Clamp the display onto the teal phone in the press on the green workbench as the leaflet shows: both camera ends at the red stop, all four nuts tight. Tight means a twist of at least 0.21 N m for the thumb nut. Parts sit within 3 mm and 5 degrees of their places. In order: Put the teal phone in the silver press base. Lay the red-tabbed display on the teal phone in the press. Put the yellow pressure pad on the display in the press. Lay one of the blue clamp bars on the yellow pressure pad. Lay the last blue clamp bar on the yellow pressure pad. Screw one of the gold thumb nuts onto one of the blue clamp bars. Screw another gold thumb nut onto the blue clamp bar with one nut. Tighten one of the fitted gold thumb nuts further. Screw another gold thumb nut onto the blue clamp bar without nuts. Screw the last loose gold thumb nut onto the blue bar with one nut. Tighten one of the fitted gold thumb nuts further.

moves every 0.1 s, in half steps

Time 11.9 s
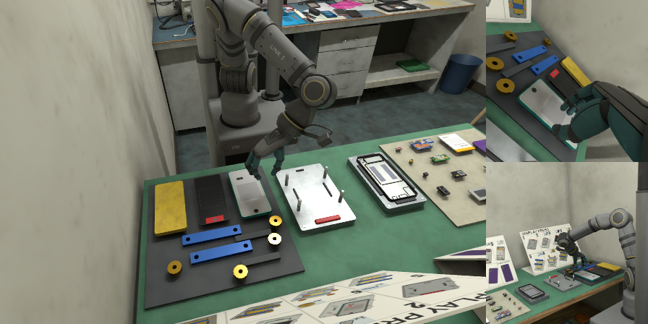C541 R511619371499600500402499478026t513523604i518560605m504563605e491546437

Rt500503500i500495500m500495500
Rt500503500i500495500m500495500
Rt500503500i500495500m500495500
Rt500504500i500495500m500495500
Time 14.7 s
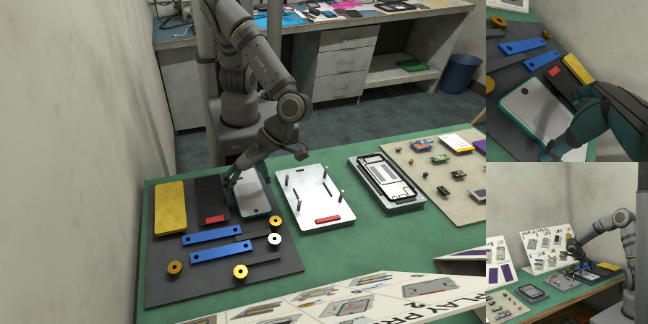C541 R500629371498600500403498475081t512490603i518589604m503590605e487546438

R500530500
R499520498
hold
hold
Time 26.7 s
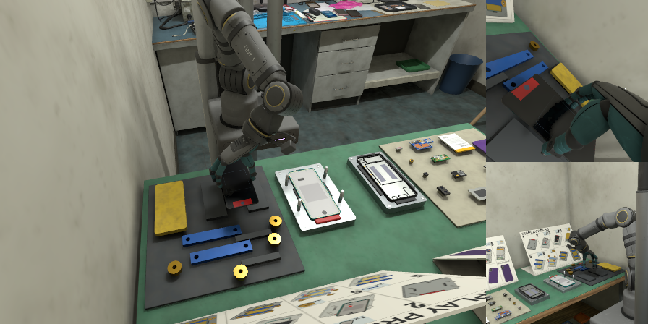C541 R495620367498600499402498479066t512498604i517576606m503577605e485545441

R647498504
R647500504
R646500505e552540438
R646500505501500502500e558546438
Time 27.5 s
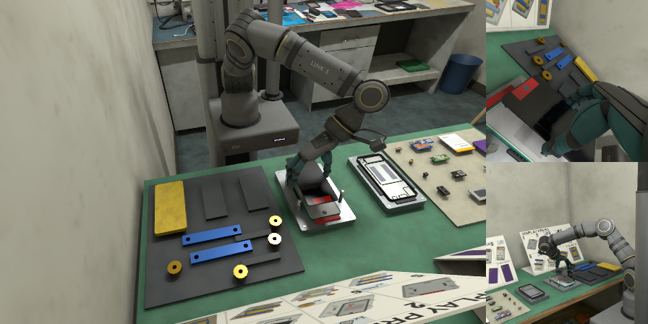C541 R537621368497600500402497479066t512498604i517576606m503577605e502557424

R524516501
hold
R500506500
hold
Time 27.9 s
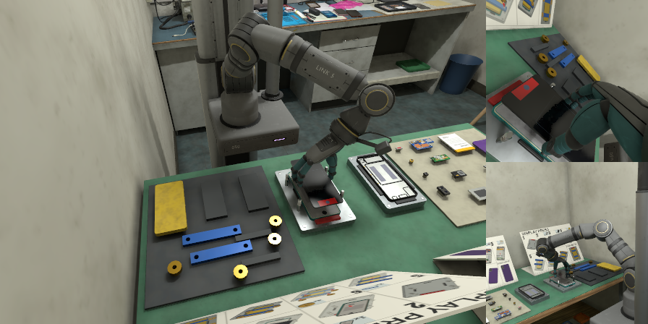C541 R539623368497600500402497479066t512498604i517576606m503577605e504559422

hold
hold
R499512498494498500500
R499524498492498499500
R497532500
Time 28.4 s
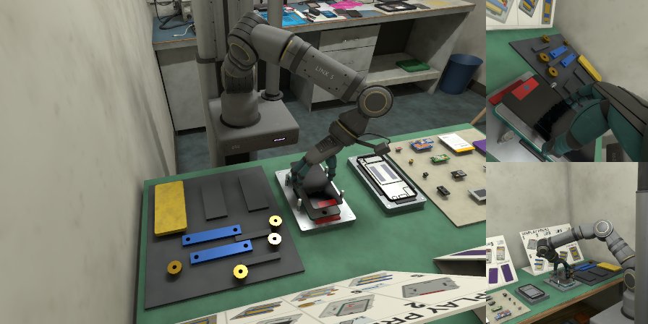C541 R539624368497600498403497478066t512498604i517576606m503577605e504559423

R497530500
R498528501
R500524500
R500518500
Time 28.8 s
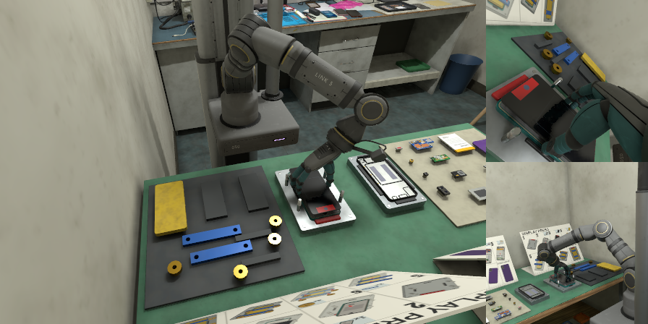C541 R539629368497600496403497478066t512498604i517576606m503577605e504559422

Rt500511501i500493500m500496500
Rt500504500i500498500m500499500
Rt500499500i500501500m500501500
Rt500499500i500501500m500501500
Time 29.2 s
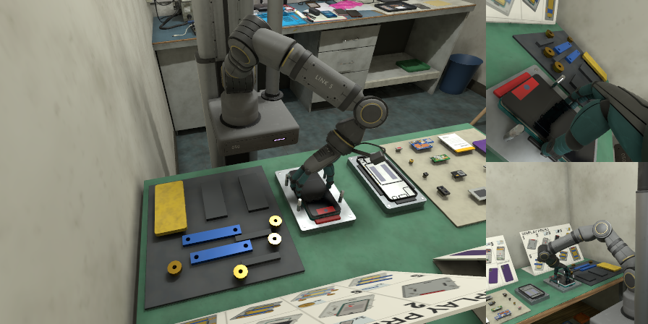C541 R539630368497600496403497478068t512497604i518577605m503577605e504560422

Rt500498500i500502500m500502500
Rt500498500i500502500m500503500
Rt500496500i500506500m500507500
Ri500506500
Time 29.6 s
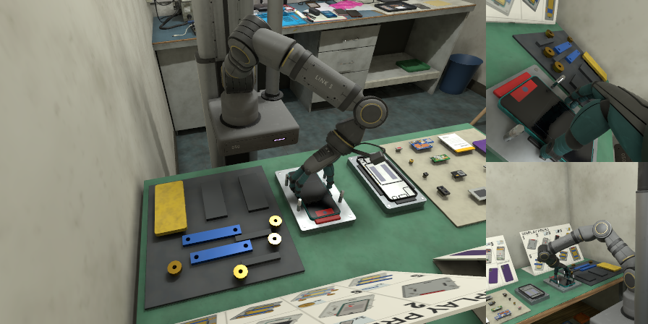C541 R539630368497600496403497478074t512494604i518580606m503581605e504560422

hold
Rt500501501i500502500
hold
hold
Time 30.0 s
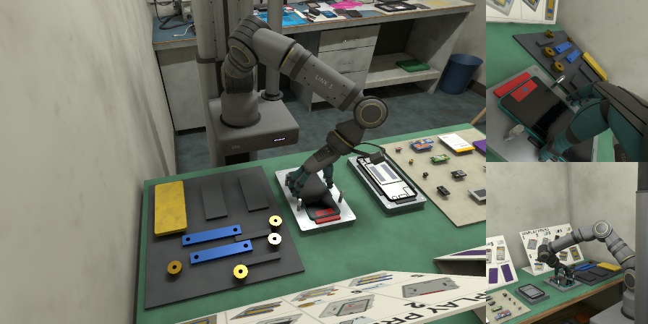C541 R539630368497600496403497478080t512493604i518585605m503585605e504560422

R497478500
R494456500
R472436498
R444432495m500501500e462464529
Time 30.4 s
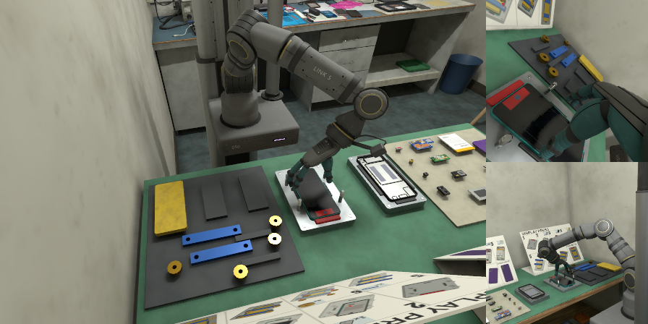C541 R537624368498600496403497478079t512493604i518585605m503585605e503558423

R409448491
R385470487
R371488486503500500500
R363496487t500499500i500501500
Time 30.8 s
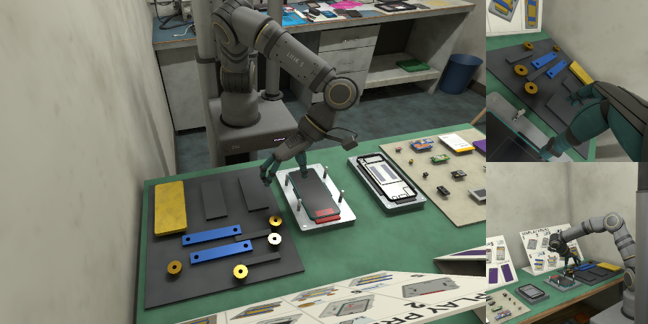C541 R522619366498600496403497478079t512493604i518585605m503586605e494551430

R361498487e448472544
R361498487
R361500487
R361500487503502500500m500501500
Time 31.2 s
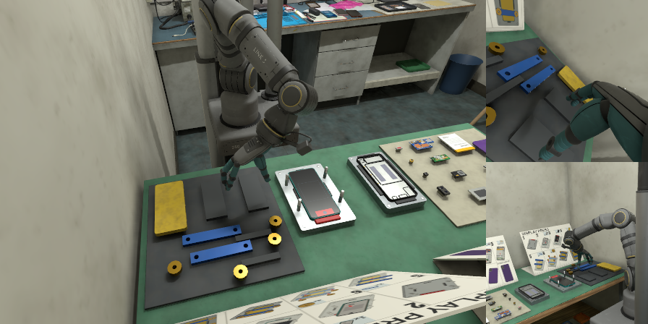C541 R497619364498600497403497478081t512492604i518586605m503586605e487547437

R361500487
R362498485e465494524
R361500487e464498520
R362498488500500500500e463502515
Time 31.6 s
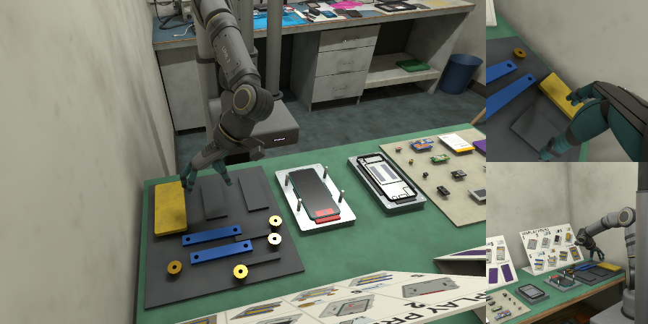C541 R478619362498600499402498478081t512493604i518586605m503586605e481545441

R365500489
R372504488502500499500t500499500i500501500
R400516490
R434528493
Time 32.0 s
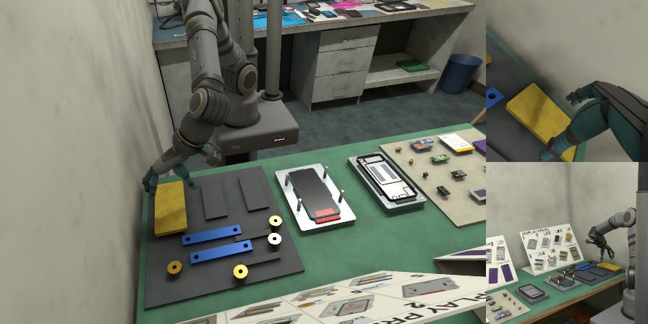C541 R457619360499600499402499479081t512492604i518586605m503586605e476546442

R466526497
hold
hold
hold
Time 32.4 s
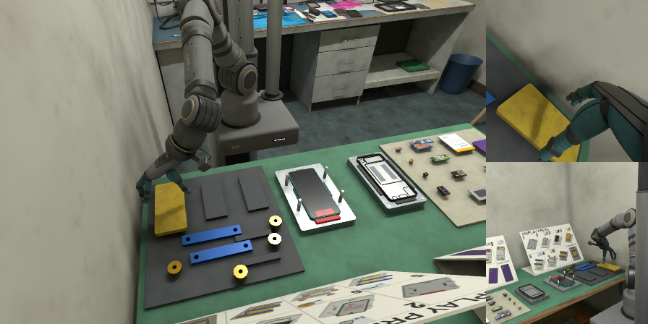C541 R453623360499600499402499478081t512492604i518586605m503586605e474547441

hold
R500514500
R502528499
R502536499501500502500
R502538499
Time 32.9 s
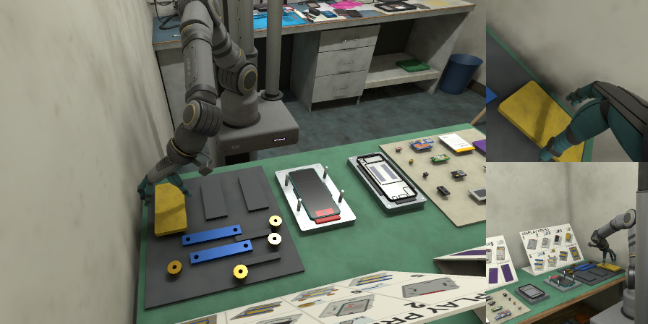C541 R453625360499600500402499478081t512492604i518586605m503586605e474548440

R499534498
R500530500
R500520500
R500512500
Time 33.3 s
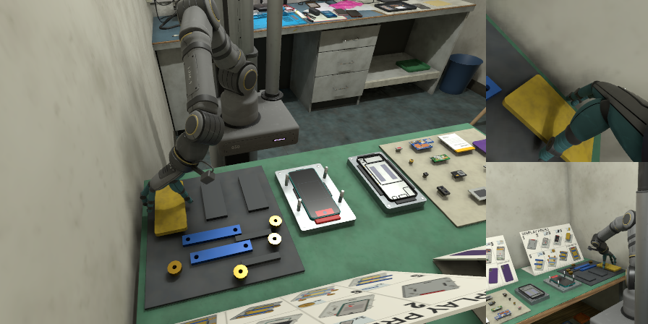C541 R453631360498600500402498478081t512492604i518586605m503586605e473550438

hold
Rt500502501i500499500m500497500
Rt500504501i500496500m500495500
Rt500505501i500497500
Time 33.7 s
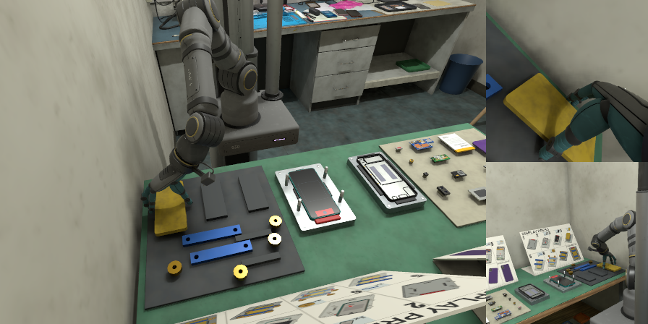C541 R453632360498600500402498478077t512493604i518583606m503584605e473550438

Rt500505500i500500499m500495500
Ri500507498m500495500
Rt500498500i500507498m500495500
Rm500495500
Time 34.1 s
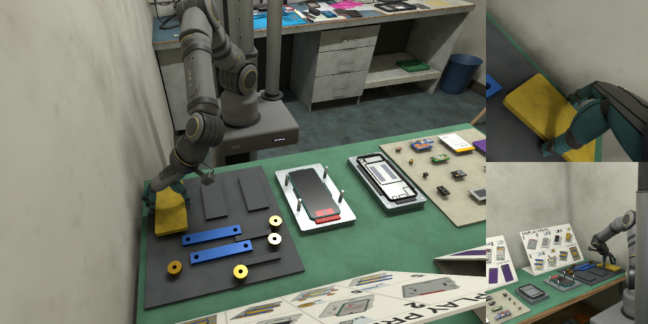C541 R453632360498600500402498478072t512497605i517584606m503579605e473550438

Rt500503500i500502499m500499500
Rt500510501i500498501m500499500
Rt501515501i500495501m500498500
Rt500512501i500495501m500495500
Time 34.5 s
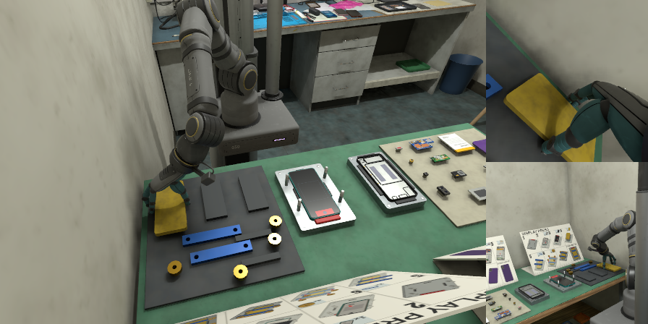C541 R453632360498600500402498478068t513500605i517582606m503579605e473550438

Rt500509501m500493500
Ri500496501m500491500
R500496500
R500478500t499509500
R500458500t499510500i500498500m501493499
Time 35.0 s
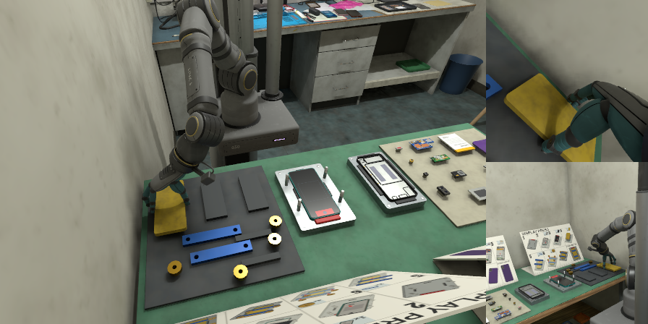C541 R453631360498600500402498478066t513500605i517580607m503578606e473550438

R506438500e508484522
R516430500e512482524
R548440504e520482520
R582456507e529484512
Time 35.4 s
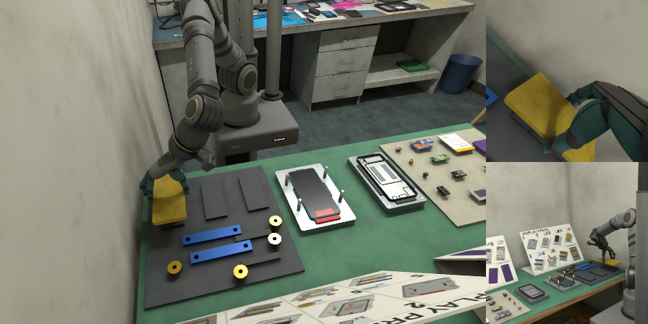C541 R456621360498600500402498478066t513500605i517580607m504578605e475547441

R614476511500498500500t499511501i500497501m500492500e535488504
R634488513e536492496
R642496513
R646498515
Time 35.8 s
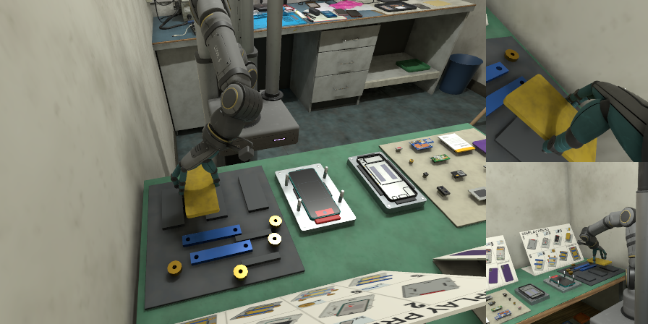C541 R475618362498600499403498478066t512500605i518580607m503578605e481545442

R648500514
R648500514
R648500514501498502500e535520458
R648500514e538526452
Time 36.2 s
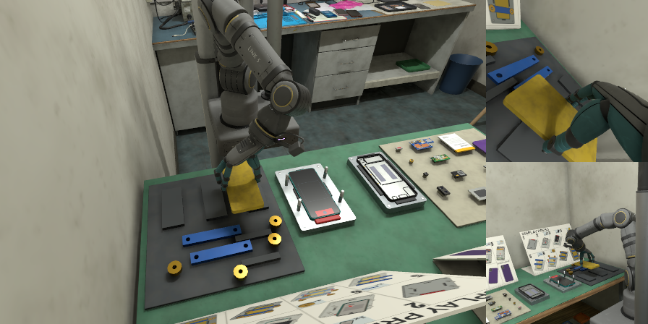C541 R499618364498600499403498477066t512500605i518580607m503578605e487547437

R646500515e544530450
R646500515e554534449
R646500515e562538450
R641502515e569542455
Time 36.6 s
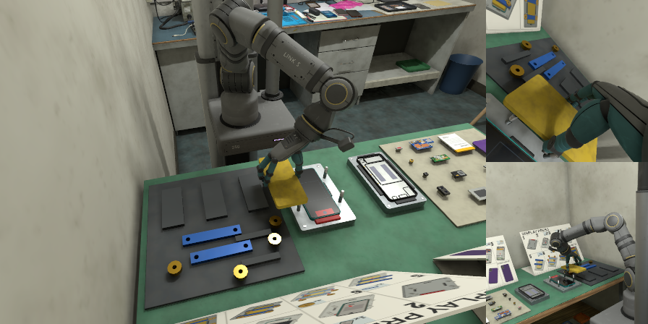C541 R522618366497600500403497477066t512500605i518580607m503578605e494552429

R615506513e563540463
R586512509
R552516506
R525516502
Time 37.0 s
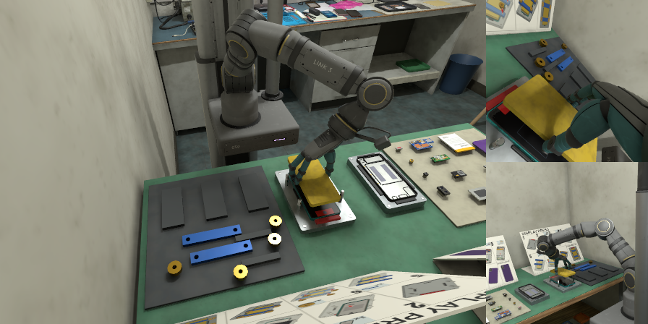C541 R538620368497600500403497477066t512500605i518580607m503578605e503558423

hold
hold
hold
hold
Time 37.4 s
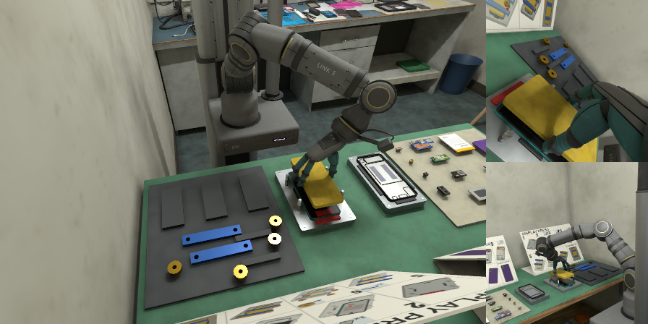C541 R540621368497600500403497477066t512500605i518580607m503578605e504558423

R496516501493500501500
R496530501487500500500
R496536501
R497534500493502498500t501511500
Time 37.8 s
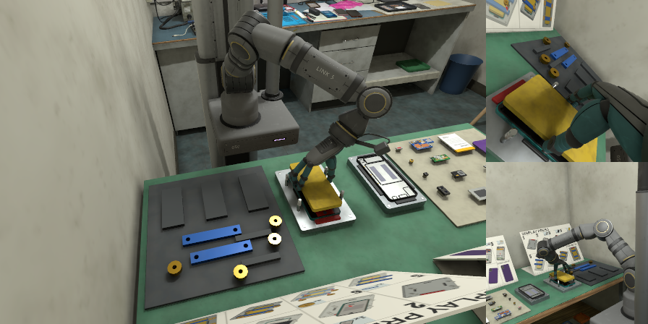C541 R539625368497600495403496477066t512500605i518580607m503578605e504558423

R498530501
R498528501
hold
R499510498t500508501i500498501m500494500
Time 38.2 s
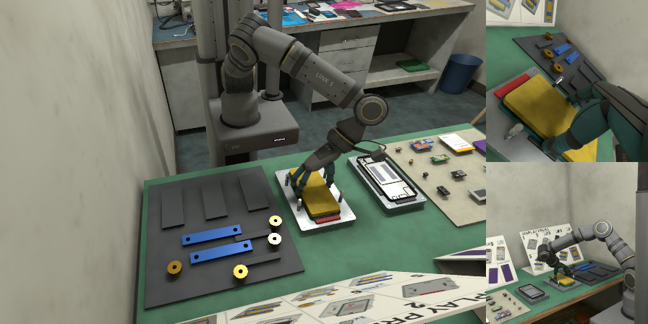C541 R539630368497600494403496478066t513500605i518580607m503578605e504559422

Rt500503500i500499500m500498500
Rt500499500i500501500m500501500
Rt500499500m500502500
Rt500499500m500503500
Rt500498500i500501500m500503500
Ri500501500
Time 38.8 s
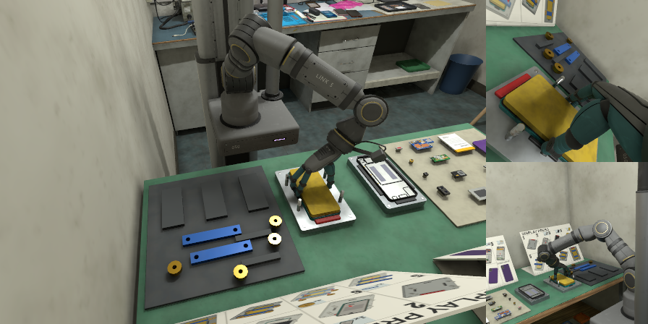C541 R539630368497600494403496478072t513497604i518582607m503581605e504559422

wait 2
Rt500498500i500503499m500503500
Ri500504499
Rt500498500
Ri500502499
hold
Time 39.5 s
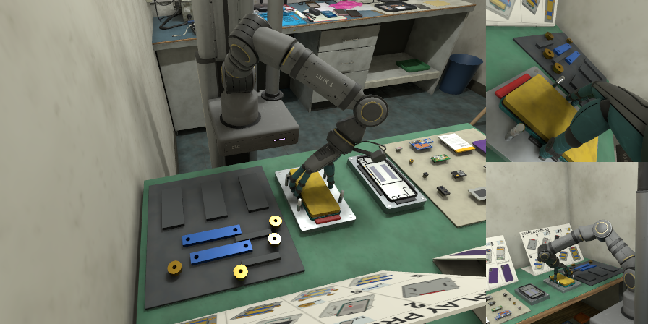C541 R539630368498600494403496478078t513494604i518585606m503585605e504559422

hold
R498476501
R497454500500498500500t500501500i500499500
R485440494500490500500m500499500e483476520
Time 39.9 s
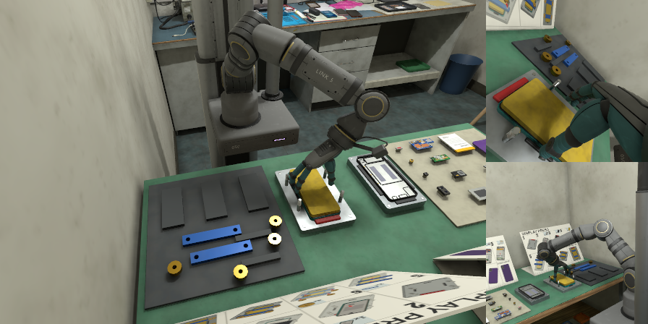C541 R539627368498600494403496477078t513494604i518584605m503585605e504558423

R471440488501480502500t500503500i500498500m500498500e469470526
R455454481501468502500t500504501i500498501m500499500e458466530
R445472475501460502500t500508501i500495501m500497500
R437488472501454502500t500501500i500499500m500501500
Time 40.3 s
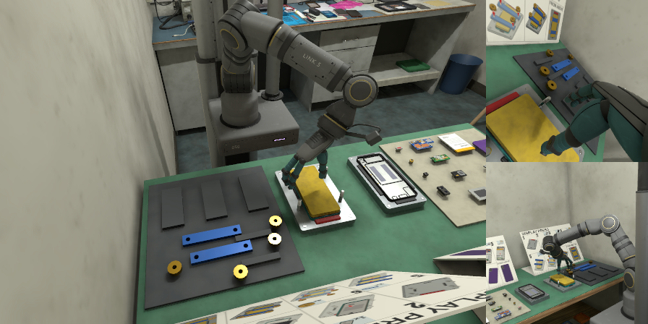C541 R533619366498600494407496464072t513498605i518582606m503583605e498553427

R436494470501452502500t500503500i500498500m500499500
R433498470501452502500t500498499i500502499m500498500
R433498470503452500500t500502500i500497500m500495500
R433498470501452502500t500502500m500495500
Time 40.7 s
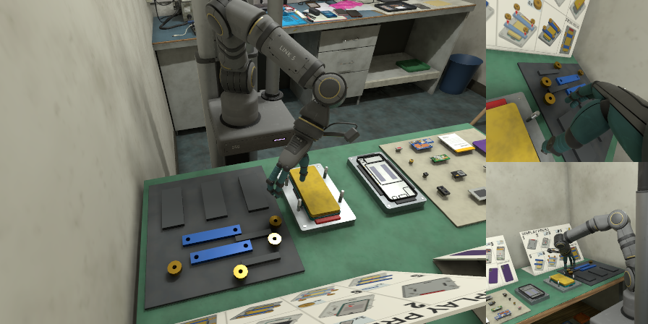C541 R522619360499600495422496438067t513500605i518579606m503580605e491548434

R433498470501452502500t499504500i500496500m500495500
R433500470501452502500m500495500e463482539
R433500470503452500500t500503500i500497500m500495500e462486535
R433500470503450500500t500503500i500497500m500496500e462490532
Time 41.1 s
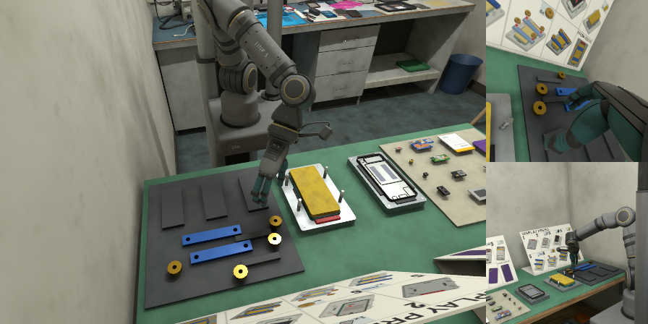C541 R511619355500600496441497419058t513504605i518576606m503574605e485545441

R433500470503450500500m500496500e462494527
R433500470501452502500t500503500i500497500e460500521
R433500470501452502500i500497500m500496500
R435500469501452502500t500503500
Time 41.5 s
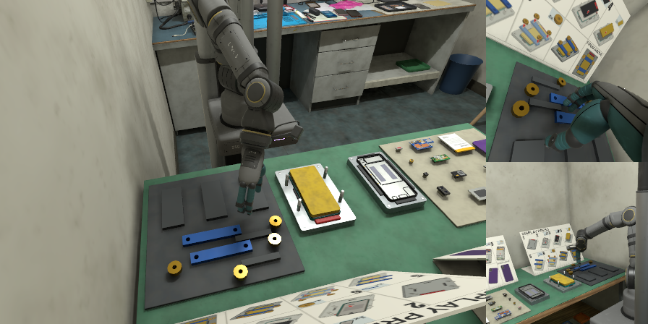C541 R501619351500600498465498406052t513507605i517572606m503570605e479544444

R433498467501450502500t500503500i500497500m500496500
R433498467503452500500i500497500
R432498469501452502500t500503500i500497500m500496500
R433498470501452502500t500503500i500496500
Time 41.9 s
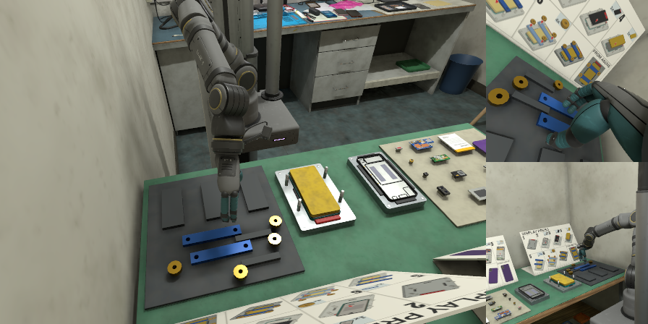C541 R491619346500600499491499400045t513510605i517569606m503566605e468548444

R433500470500452500500t500504500i500496500m500496500
R438506473500454500500i500495500
R447514477500458500500t500504500
R462528483500470500500i500497499e445560484
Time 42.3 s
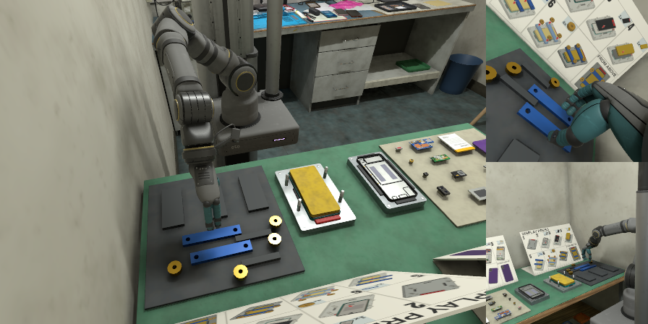C541 R481620342500600500516500401037t513513605i517564606m503563605e455558442

R476538487t500507499i500495499m500498499
R486532493t500501500i500499500m500499500
R495520497i500501500m500501500
hold
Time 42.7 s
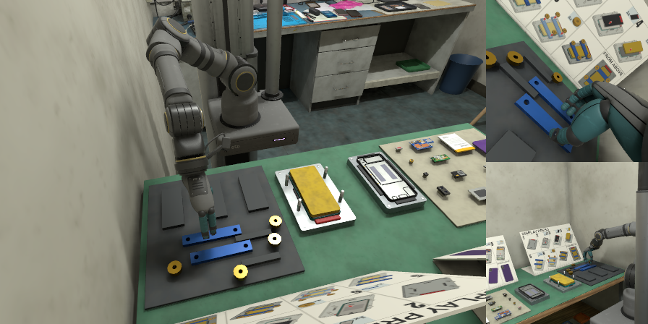C541 R479625341500600500521500402034t513516605i517562605m503563605e451563440

Rt500499500m500501500
hold
hold
R502512499t500501500i500499500m500499500
R503526497501500502500
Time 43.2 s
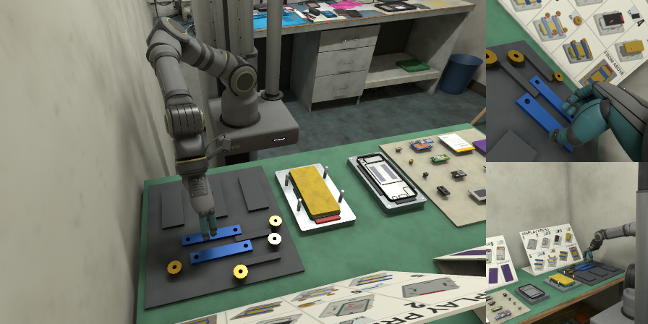C541 R479626341500600500521499402035t513516605i517563605m503563605e451563440

R505536496
R502538496
R502534499
R502530499
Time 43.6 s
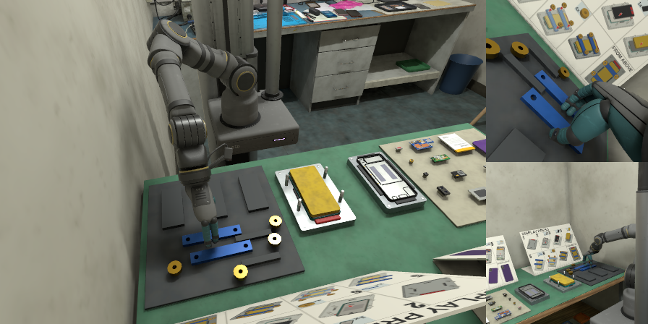C541 R479632340500600500521500402033t513516605i517562605m503562605e451565438

R500520500
hold
hold
Rt500503500i500498500m500497500
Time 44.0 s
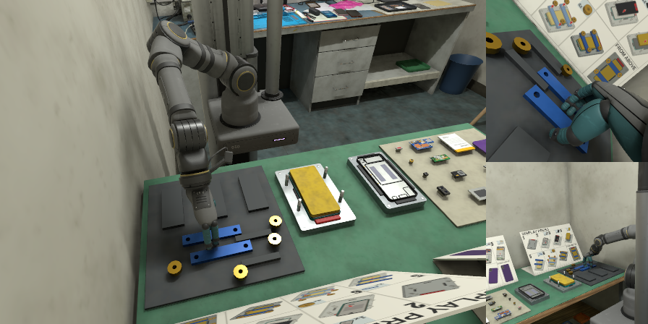C541 R479633340500600500521500402033t513516605i517562605m503562605e451565438

Rt500506500i500496500m500495500
Ri500496500m500495500
Rt500505500i500496500m500495500
Rt500505500i500496500m500495500
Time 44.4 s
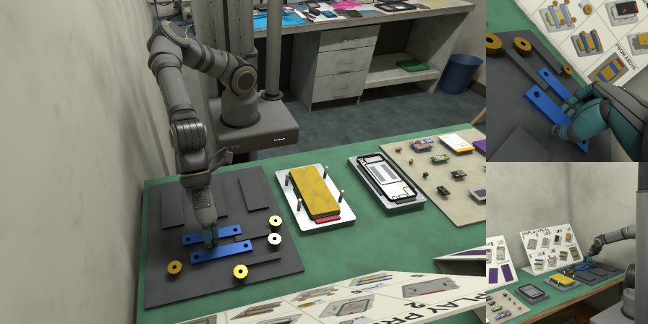C541 R479633340500600500521500402023t513522605i517558605m503558605e451565438

Rt500505500i500496500m500499500
Rt500500499i500498501
Rt500507498i500497499m500497499
Rt501513496i500493498m500494498
Rt502519494i500489496m500493497
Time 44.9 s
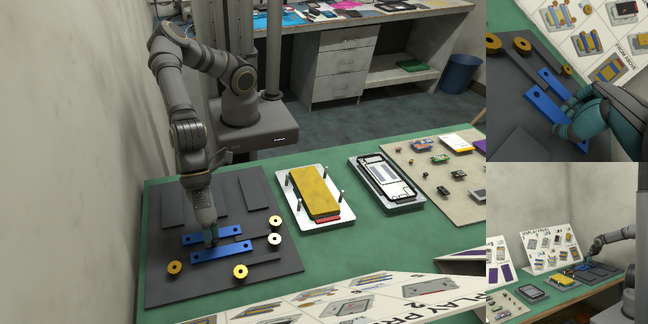C541 R479633340500600500521500402020t513524604i518556605m503556605e451565438

Ri500490497
Ri500490497m500493498
hold
R500496500
